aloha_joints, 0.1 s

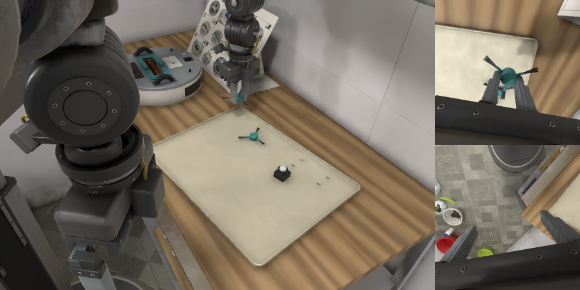R joints 107 25 -98 143 -77 9 -152, 349 -168 335, 0 0 -100, 0 100 0, 110. L joints 82 68 -120 95 -52 -6 67, 405 528 99, 1 0 -100, 75 67 0, 25. Torso joints 880. Base. Camera 478 -370 668, -12 76 -64, 99 16 0
[1.436, 1.187, -2.102, 1.656, -0.913, -0.104, 1.176, 0.23, 1.866, 0.434, -1.705, 2.501, -1.349, 0.152, -2.646, 1.00, 0.880, 0.000, 0.000, 0.000]

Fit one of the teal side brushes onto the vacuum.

[1.474, 1.264, -2.094, 1.683, -0.962, -0.091, 1.152, 0.00, 1.867, 0.432, -1.704, 2.501, -1.349, 0.152, -2.645, 1.00, 0.880, 0.000, 0.000, 0.000]
